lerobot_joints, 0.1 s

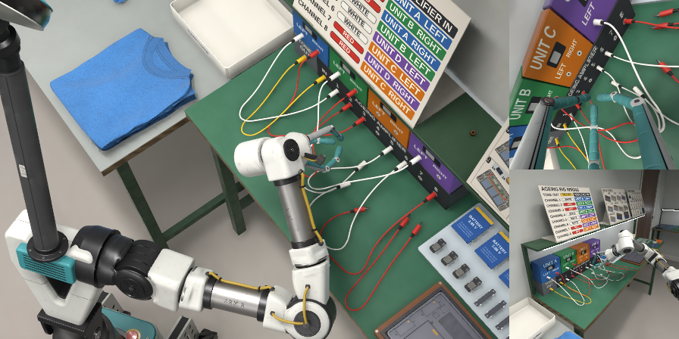R joints -3 86 59 123 -118 97 53, 573 -521 113, 63 -43 -65, -53 37 -76, 14, tips 0 -14 200, 12 6 200, -11 6 199. Torso joints 119. Base. Camera -341 -785 1829, 41 22 -89, 33 -94 -9
{"j1.pos": -2.7, "j2.pos": 85.9, "j3.pos": 59.4, "j4.pos": 122.6, "j5.pos": -117.7, "j6.pos": 97.2, "j7.pos": 52.7, "grip.pos": 8, "thumb_x.pos": 0.0, "thumb_y.pos": -13.6, "thumb_z.pos": 199.9, "index_x.pos": 11.6, "index_y.pos": 6.4, "index_z.pos": 199.6, "middle_x.pos": -11.3, "middle_y.pos": 6.4, "middle_z.pos": 199.4, "t1.pos": 119.1, "forward.pos": 0.0, "left.pos": 0.0, "turn_left.pos": 0.0}

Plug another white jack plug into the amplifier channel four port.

{"j1.pos": -3.4, "j2.pos": 73.7, "j3.pos": 64.7, "j4.pos": 127.6, "j5.pos": -120.2, "j6.pos": 99.5, "j7.pos": 42.5, "grip.pos": 8, "thumb_x.pos": 0.0, "thumb_y.pos": -13.6, "thumb_z.pos": 199.9, "index_x.pos": 11.8, "index_y.pos": 6.6, "index_z.pos": 199.7, "middle_x.pos": -12.0, "middle_y.pos": 7.1, "middle_z.pos": 199.4, "t1.pos": 120.4, "forward.pos": 0.0, "left.pos": 0.0, "turn_left.pos": 0.0}
